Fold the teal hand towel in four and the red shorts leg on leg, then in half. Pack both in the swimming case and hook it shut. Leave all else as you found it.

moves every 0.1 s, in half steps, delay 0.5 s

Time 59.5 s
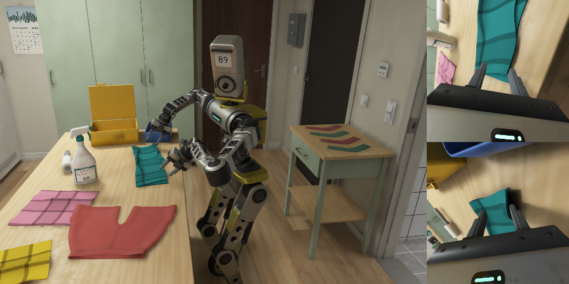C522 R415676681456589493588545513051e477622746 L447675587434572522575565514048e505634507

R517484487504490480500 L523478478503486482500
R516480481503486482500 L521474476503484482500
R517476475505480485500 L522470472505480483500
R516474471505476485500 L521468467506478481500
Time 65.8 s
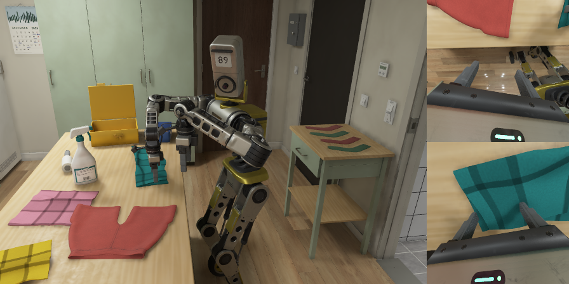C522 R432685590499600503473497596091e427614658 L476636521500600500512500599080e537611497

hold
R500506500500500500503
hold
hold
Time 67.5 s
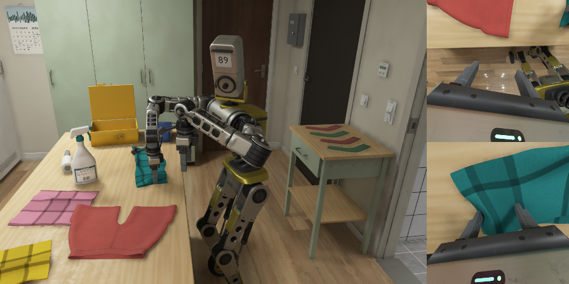C522 R432687589499600504473496596063e427615657 L476635521500600500512500599080e537611497

R502506500502500500494
hold
R500508500502500500493
hold
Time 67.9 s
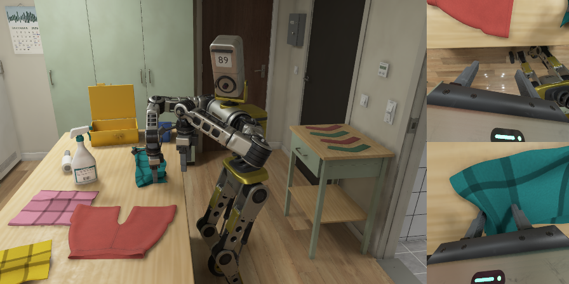C522 R432687589498600505473495596050e427615656 L476635521500600500512500599080e537611497

R500506500502500498494
hold
R502508500500500500493
hold
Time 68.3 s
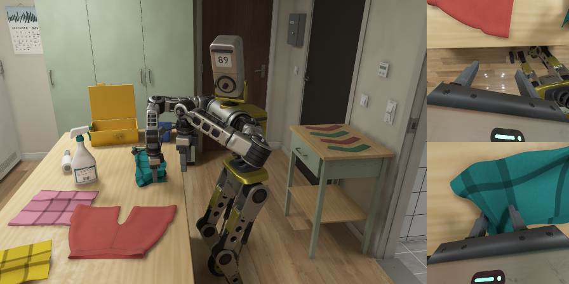C522 R432687589498600506473493596038e427615656 L476635521500600500512500599080e537611497

R500506500500500500492
hold
R500508500500500500493
hold
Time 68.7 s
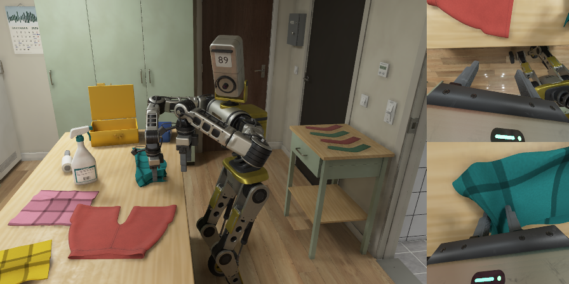C522 R432687589498600507473493596026e427615655 L476635521500600500512500599080e537611497

R502508500500500500493
R502508498500500500493
hold
hold
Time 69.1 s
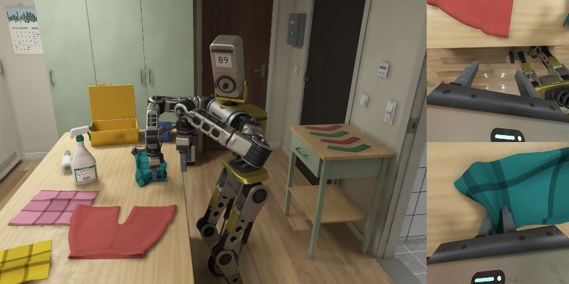C522 R432687590498600508473492596013e428614655 L476635521500600500512500599080e537611497

hold
hold
R502490502498500498500
R501474506496500497500
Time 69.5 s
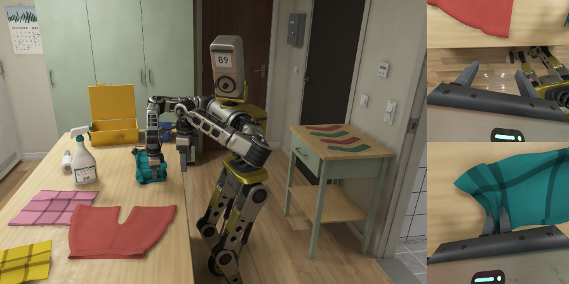C522 R432687589497600508474492596009e428614655 L476635521500600500512500599080e537611497

R496464509496500499500
R497462514496500499500
R497464516494500499500
R497466516494500499500
R495466517494500497500
R494466519494500497500
